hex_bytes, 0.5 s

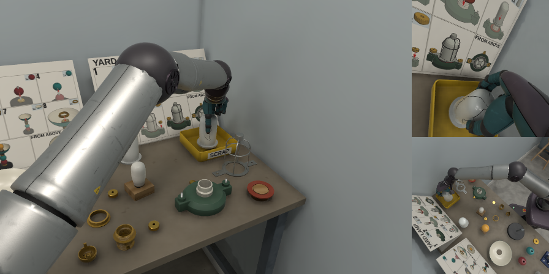R 38 471 894, 0 100 0, 7 0 100, 51, tips 15 9 124, 24 75 125, 6 75 125, -10 43 56, -22 42 51. Camera 558, 3 50 86, 100 -6 0

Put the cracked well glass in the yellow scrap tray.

7FB80B8538008008009DF80E8188007F380180280380F80D800800800800800800
